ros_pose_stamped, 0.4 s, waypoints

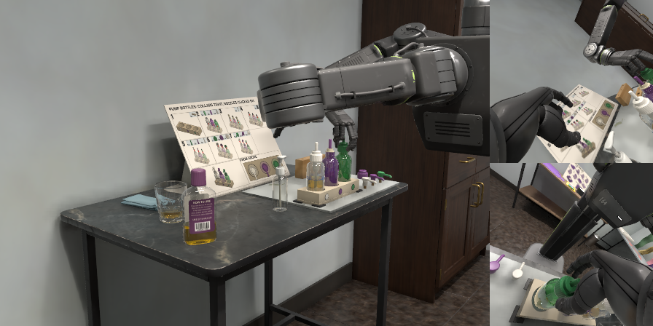R 439 -128 146, 0 -1 -100, -94 34 0, 43, tips 13 11 104, 20 67 106, 5 67 105, -9 34 55, -18 33 50. L 475 141 222, 48 -43 -77, -57 52 -64, 25, tips 6 -21 104, 17 -79 105, 5 -37 53, -9 -36 47, -17 -35 42. Base. Camera -310 1153 397, 65 -73 -20, -75 -66 -1
right_pose: {position: {x: 0.4387, y: -0.1276, z: 0.1463}, orientation: {x: 0.573, y: -0.820, z: 0.001, w: 0.003}}
right_gripper: {position: 0.0434}
right_thumb: {thumb_x: 0.0127, thumb_y: 0.0109, thumb_z: 0.1045}
right_index: {index_x: 0.0203, index_y: 0.0670, index_z: 0.1056}
right_middle: {middle_x: 0.0054, middle_y: 0.0668, middle_z: 0.1054}
right_ring: {ring_x: -0.0087, ring_y: 0.0342, ring_z: 0.0553}
right_little: {little_x: -0.0177, little_y: 0.0330, little_z: 0.0497}
left_pose: {position: {x: 0.4745, y: 0.1406, z: 0.2219}, orientation: {x: -0.381, y: 0.859, z: -0.312, w: 0.140}}
left_gripper: {position: 0.0245}
left_thumb: {thumb_x: 0.0059, thumb_y: -0.0208, thumb_z: 0.1041}
left_index: {index_x: 0.0174, index_y: -0.0785, index_z: 0.1048}
left_middle: {middle_x: 0.0050, middle_y: -0.0374, middle_z: 0.0526}
left_ring: {ring_x: -0.0087, ring_y: -0.0360, ring_z: 0.0471}
left_little: {little_x: -0.0174, little_y: -0.0350, little_z: 0.0424}
base: {forward: 0.0000, left: 0.0000, turn_left: 0.000}

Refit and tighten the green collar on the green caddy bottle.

right_pose: {position: {x: 0.4396, y: -0.1284, z: 0.1458}, orientation: {x: 0.573, y: -0.820, z: 0.001, w: 0.003}}
right_gripper: {position: 0.0334}
right_thumb: {thumb_x: 0.0127, thumb_y: 0.0189, thumb_z: 0.1045}
right_index: {index_x: 0.0203, index_y: 0.0620, index_z: 0.1056}
right_middle: {middle_x: 0.0054, middle_y: 0.0618, middle_z: 0.1054}
right_ring: {ring_x: -0.0088, ring_y: 0.0342, ring_z: 0.0552}
right_little: {little_x: -0.0176, little_y: 0.0325, little_z: 0.0498}
left_pose: {position: {x: 0.4745, y: 0.1407, z: 0.2219}, orientation: {x: -0.381, y: 0.859, z: -0.312, w: 0.140}}
left_gripper: {position: 0.0246}
left_thumb: {thumb_x: 0.0060, thumb_y: -0.0209, thumb_z: 0.1041}
left_index: {index_x: 0.0174, index_y: -0.0784, index_z: 0.1048}
left_middle: {middle_x: 0.0050, middle_y: -0.0374, middle_z: 0.0525}
left_ring: {ring_x: -0.0090, ring_y: -0.0352, ring_z: 0.0468}
left_little: {little_x: -0.0179, little_y: -0.0350, little_z: 0.0424}
base: {forward: 0.0000, left: 0.0001, turn_left: 0.000}
